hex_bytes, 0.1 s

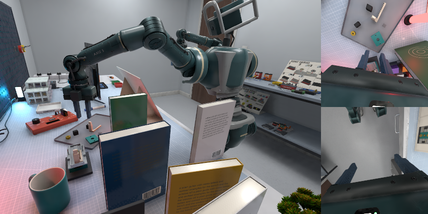R 146 143 1246, 0 100 0, -87 0 -50, 110. L -305 294 596, 1 100 0, 100 -1 0, 31. Base. Camera 432, 2 38 93, 100 -5 0

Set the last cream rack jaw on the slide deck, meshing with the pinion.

8008008008008008000008FC7A687680E8038BFB84800800800
